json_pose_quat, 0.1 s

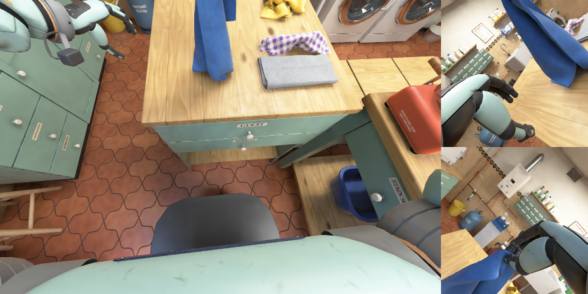R 624 -38 1171, 44 7 -90, 89 15 44, 1, tips 13 36 102, 18 50 105, 4 48 104. L 577 181 966, 32 -21 -93, -78 50 -38, 51, tips 12 -7 104, 18 -72 105, 3 -71 105. Base. Head -6 54. Camera 196 -6 1219, 34 -6 -94, -10 -99 3
{"right": {"position": [0.624, -0.038, 1.171], "rotation": [0.148, 0.629, 0.743, 0.171], "gripper": 0.001, "thumb": [0.013, 0.036, 0.102], "index": [0.018, 0.050, 0.105], "middle": [0.004, 0.048, 0.104]}, "left": {"position": [0.577, 0.181, 0.966], "rotation": [0.091, -0.471, 0.861, -0.169], "gripper": 0.051, "thumb": [0.012, -0.007, 0.104], "index": [0.018, -0.072, 0.105], "middle": [0.003, -0.071, 0.105]}, "base": [0.000, 0.000, 0.000], "head": [-0.100, 0.949]}

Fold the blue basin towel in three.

{"right": {"position": [0.627, -0.038, 1.169], "rotation": [0.147, 0.630, 0.743, 0.169], "gripper": 0.000, "thumb": [0.015, 0.052, 0.095], "index": [0.017, 0.034, 0.098], "middle": [0.004, 0.043, 0.102]}, "left": {"position": [0.579, 0.181, 0.964], "rotation": [0.090, -0.471, 0.861, -0.169], "gripper": 0.052, "index": [0.017, -0.071, 0.105]}}
